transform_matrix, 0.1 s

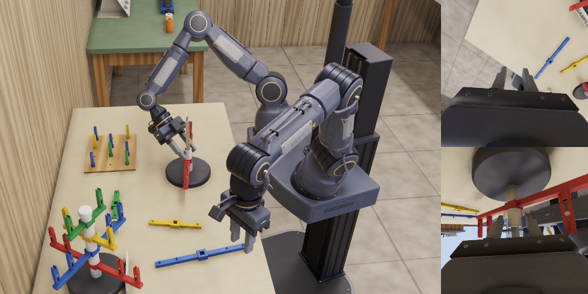R 395 -150 95, -42 65 -63, -84 -55 0, 48. L 468 438 271, 0 0 -100, 31 -95 0, 34. Base. Camera 818 1098 1071, -32 -74 -59, -92 38 3
right matrix: 0.348 -0.836 -0.425 0.395 -0.527 -0.549 0.649 -0.150 -0.776 -0.002 -0.631 0.095; gripper: 0.048
left matrix: 0.950 0.313 0.000 0.468 0.313 -0.950 -0.001 0.438 0.000 0.001 -1.000 0.271; gripper: 0.034
base: 0.000 0.000 0.000

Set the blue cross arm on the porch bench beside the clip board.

right matrix: 0.349 -0.836 -0.424 0.403 -0.527 -0.549 0.649 -0.160 -0.775 -0.003 -0.632 0.106
left matrix: 0.950 0.313 0.001 0.468 0.313 -0.950 -0.001 0.438 0.000 0.001 -1.000 0.271
